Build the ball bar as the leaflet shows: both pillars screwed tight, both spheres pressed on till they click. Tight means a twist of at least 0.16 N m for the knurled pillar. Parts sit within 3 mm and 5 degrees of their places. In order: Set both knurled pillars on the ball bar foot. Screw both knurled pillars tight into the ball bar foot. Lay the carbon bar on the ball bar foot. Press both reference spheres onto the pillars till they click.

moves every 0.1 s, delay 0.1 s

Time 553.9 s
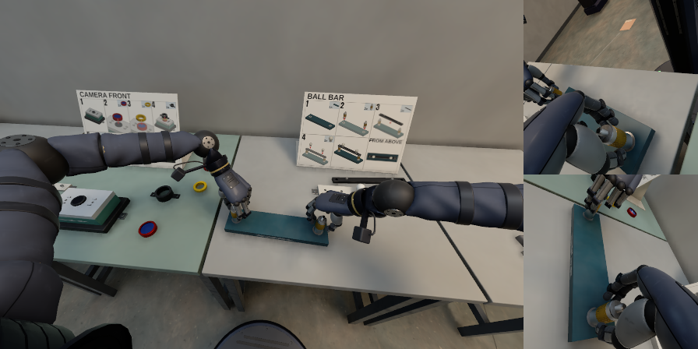C545 R541623320500600501419500559032t515523624i524570625m506571625r490541565l478540558e624543270 L476623329500600500421500562033t515477624i524429626m507430625r490460564l478460558e396555307

R501500501500474500500r500499501e500510503 L500500500500474500500r500500502
R500500501500471500500l500499501 L500500500500472500500l501501501
R501501499500469500500 L500500500500470500500e484489486
R500500499500468500500 L500500500500469500500e487482488
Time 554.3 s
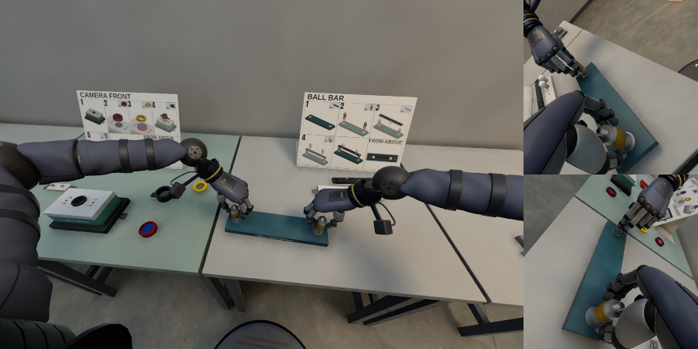C545 R541624320500600501402500522032t515523624i524570625m506571625r490540566l479539559e623545272 L476624329500600500403500524033t515477624i524429626m507430625r490460566l478461560e389554301

R499499500500469500500 L499500500500470500500
R499500500500470500500 L499500499500471500500
R500500500500471500500 L500500499500471500500
R500500500500471500500 L501500499500471500500e494504494
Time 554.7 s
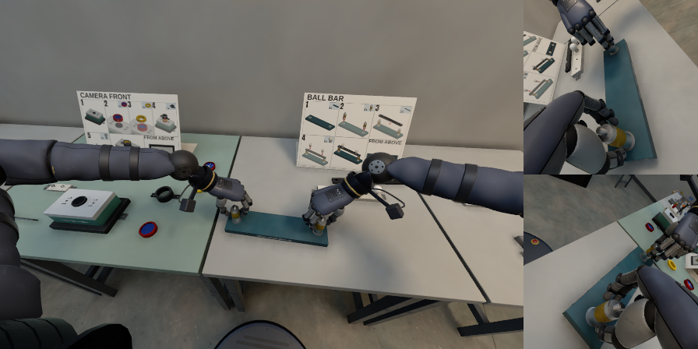C545 R541624320500600501405500470032t515523624i524570625m506571625r490540566l478539559e618553279 L476624329500600500403499474033t515477624i524429626m507430625r490460566l479461560e384546296

R500500500500470500500e482503520 L501500499500470500500e491520493
R499500500500469500500 L499500500500468500500e493528495
R499500501500468499500e488501513 L499500501501467500500e498529498
R500501500500462499500e473501524 L500500501501461500500e506533504
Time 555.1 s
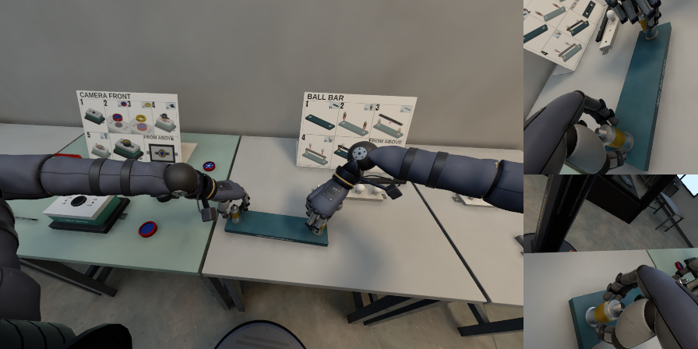C545 R541623320499600501424499435032t515523624i524570625m506571625r490540566l478539559e613553286 L476623328500600499422499438033t515477624i524429626m507430625r490460566l479461560e382553294

R501501500500453499500 L501499501500453500500
R500500501500448499500e463497527 L500500501500448500500
R500500501500447499500 L500500501501446500500
R500499501500460499500 L501500500501459501500
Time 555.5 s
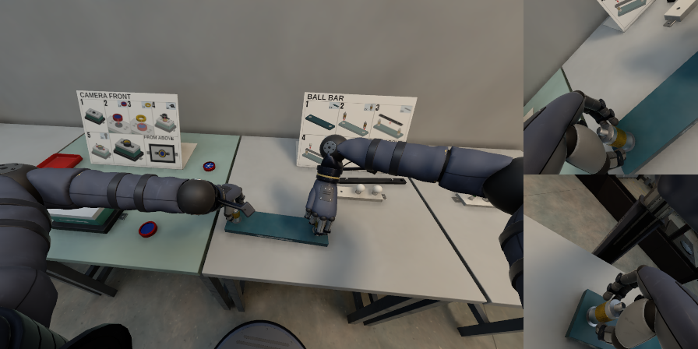C545 R541623320499600500486500401032t515523624i524570625m506571625r490540566l478539559e599554296 L476623328501600499481500402033t515477624i524429626m507430625r490460566l479461560e388565300

R500500500500482499500 L501500500500481501500
hold
hold
hold
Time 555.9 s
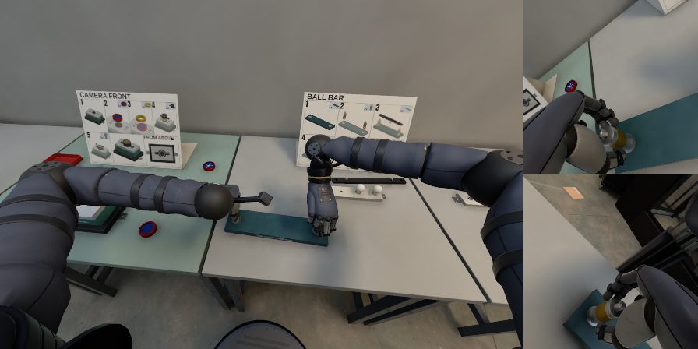C545 R541623320500600500512500401032t515523624i524570625m506571625r490540566l478539559e593554299 L476623329501600500509500400033t515477624i524429626m507430625r490460566l479461560e397569306

hold
Rt500505500i500496500m500495500 Lt500495500i500507500m500505500
hold
Ri500496500m500495500 Lt500495500i500507499m500505500
